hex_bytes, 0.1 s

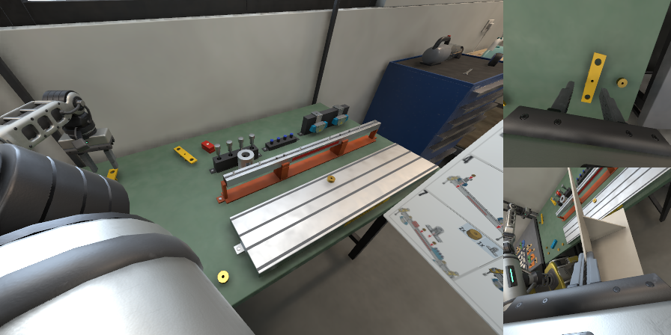R 490 124 101, -56 71 42, 83 49 28, 3. L -472 421 458, -2 100 -3, -95 -3 -32, 48. Base. Head 43 43. Camera 508, 0 68 73, 100 0 0

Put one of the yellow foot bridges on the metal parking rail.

800800800800800800FFC7FA83F88580080080090D800800800800800
